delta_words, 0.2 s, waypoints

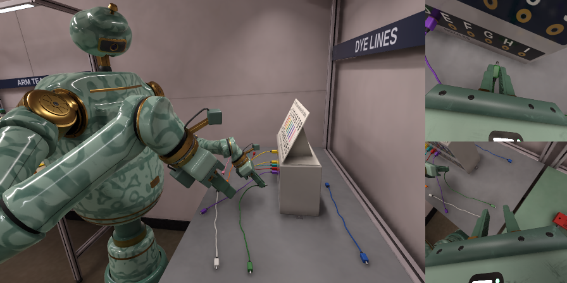R 6 222 416, 54 78 33, 53 -1 -85, 30. L 170 446 854, 61 79 -4, -8 1 -100, 13. Base. Camera 528, -2 28 96, 100 8 0

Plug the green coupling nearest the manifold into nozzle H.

R right 1 L right 18 down 10 near 8 tipnear 1 cw 7 close 13 B500500500
